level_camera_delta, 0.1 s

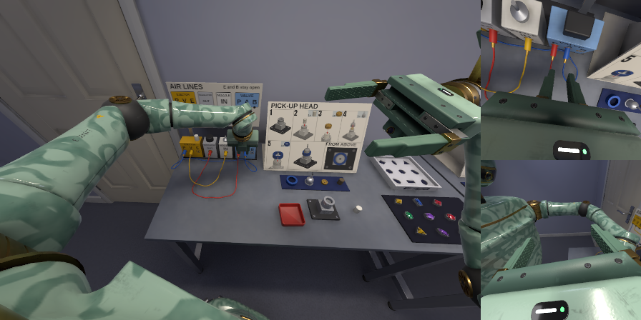R 158 117 200, -99 7 -8, -8 -11 99, 110. L 11 451 494, 3 95 32, 100 -1 -5, 24. Base. Camera 569, 0 71 70, 100 0 0

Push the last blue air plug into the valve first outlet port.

R499500500500500500500 L477470468514500500500 B500500500
